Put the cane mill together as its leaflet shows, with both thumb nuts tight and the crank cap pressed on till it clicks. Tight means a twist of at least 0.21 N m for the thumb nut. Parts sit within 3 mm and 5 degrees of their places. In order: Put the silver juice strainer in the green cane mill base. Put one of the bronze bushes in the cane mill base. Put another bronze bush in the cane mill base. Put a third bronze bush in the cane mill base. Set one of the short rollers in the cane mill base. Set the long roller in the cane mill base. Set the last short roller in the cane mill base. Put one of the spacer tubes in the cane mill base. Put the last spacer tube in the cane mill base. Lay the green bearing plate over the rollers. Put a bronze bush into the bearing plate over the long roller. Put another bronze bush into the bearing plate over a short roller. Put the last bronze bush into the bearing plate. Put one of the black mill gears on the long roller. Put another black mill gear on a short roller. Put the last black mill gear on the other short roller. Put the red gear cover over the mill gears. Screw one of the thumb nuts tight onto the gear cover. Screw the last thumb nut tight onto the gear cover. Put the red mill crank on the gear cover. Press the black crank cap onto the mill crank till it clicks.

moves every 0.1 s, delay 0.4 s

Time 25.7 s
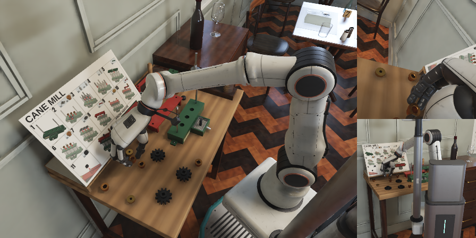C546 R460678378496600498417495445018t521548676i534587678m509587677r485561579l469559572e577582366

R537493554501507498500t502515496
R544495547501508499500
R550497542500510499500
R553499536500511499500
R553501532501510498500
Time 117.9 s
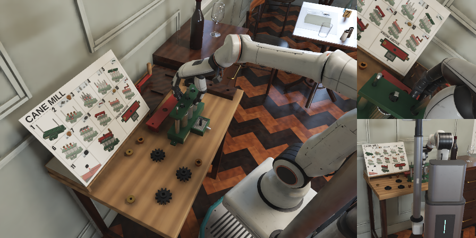C546 R510659433492600502411492545046t522533676i534600678m509600677r486561579l469559572e611582343

hold
R501500500t503522495i499489498m499491498
Rt501508499i500496499m500497499
Rt500499500i500501500m501500500
Rt500499500i500501500m501501500
Rt500498500i500502500m500502500
Rt500498500i500502500m500502500
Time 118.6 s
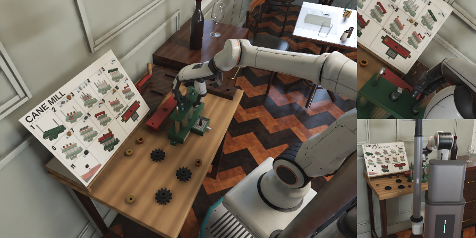C546 R510662433492600502411492545046t522533676i534600678m508601678r486561579l469559572e611582343

R500498500t500495500i500506500m500506500r500499502l500499502
R499488499500501500500t500495500l500500504
R497478498500503500500m500503500r500497508l500499505
R491473496500509499500t500499500r500498505l501497508
R485474495499515499500r500496506
R481475494500517499500r500497505l501499503
R479482495500518499500l501500503
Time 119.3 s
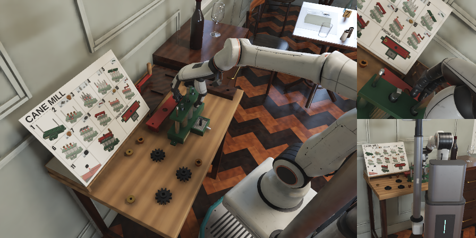C546 R510661433492600502411492546059t522526677i534607678m509607678r486560581l469559574e611582343

R477488496500519500500r500500503
R476494495500520500500r500501502
R474500494500521499500r500501502l500499501
R472506492500523499500
R471515487500526499500r500501502
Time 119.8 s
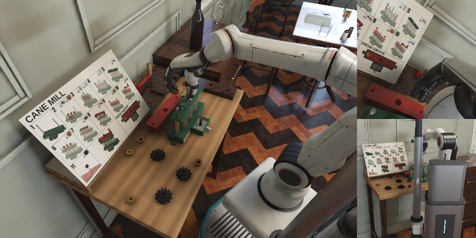C546 R502648430494600503426494567061t522525677i534608678m509607678r486555590l469556582e614582346

R470523481500529500500
R469530477500531500500
R468536474499532499500
R468539473498533499500
R470538474498532499500
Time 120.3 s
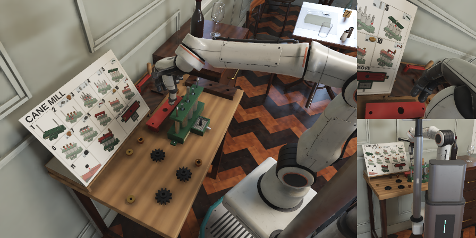C546 R488649426496600504462495592061t522525677i534608678m509607678r486556593l469555584e603580357

R472537476498530499500
R475536479498528499500
R481533483498522499500
R489527490498513500500
R497517496498505500500
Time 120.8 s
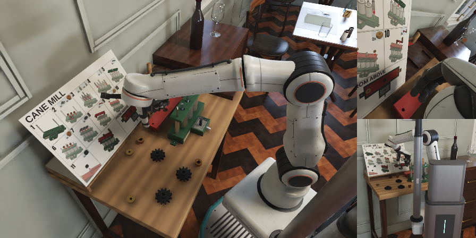C546 R470667413498600505521496598061t522525677i534608678m509607678r486557594l469555584e570584362

R501507498498502500500
hold
R501499500
hold
R501503500t500506500i500494500m500495500
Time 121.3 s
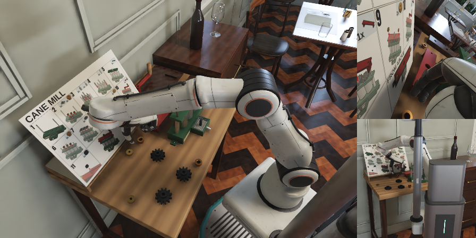C546 R461682406500600504552497585061t522525677i534608678m509607678r486557594l469555584e548595363

R502510500499499500500t500510500
R502516500t500505500i500494500m500495500
R501516500t500504500i500494500m500495500
R501511500t500498500i500498500m500499500
R502505500t500507499i499496499m500497499r499500499l501500499
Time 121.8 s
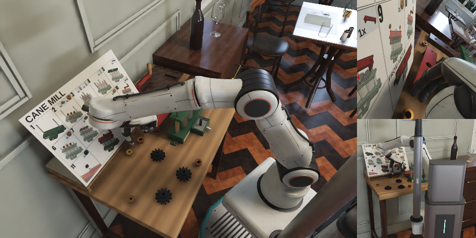C546 R461683406500600503553498585059t522526677i534607678m509606678r486557594l469555584e547595363

Rt500501500i500498500m500497500r499500500l501500500
Rt500504499i500496499m500498499
R501499500t501512497i499492498m499493498r500501497l500501498
Rt501519495i499489497m499491497r500500496l501501496
Rt499500501i500497501m500497501r500500501l500500501
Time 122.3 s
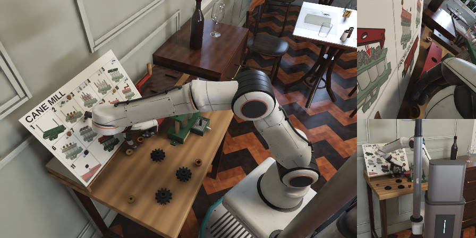C546 R461690406500600502552498585045t522533676i534599678m509600678r486557594l470555584e546596363

R501499500t499489503i501496502m501495502
R501499500501500501500t500496502i500503501m500502501r500500502l500500502
Rt501516497i499494498m500493498r500501497l501501497
Rt503531491i498489496m499488495r500500496
Rt502527491r500500496l501501496
